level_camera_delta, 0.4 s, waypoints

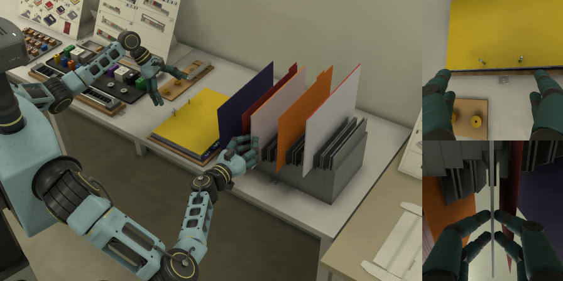R 48 1056 1142, 62 0 79, -79 -1 62, 2, tips 18 -9 132, 19 9 132, -19 9 132, -19 -9 132. L -220 1115 1509, 53 84 -15, -60 24 -76, 112, tips 19 66 131, 19 -66 131, -19 -66 131, -19 66 131. Base. Camera 1211, -5 67 74, 100 7 0

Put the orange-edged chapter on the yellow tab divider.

R500493500500500500499t500528482i500462471m500461470r500538471 L500500500 B500500500
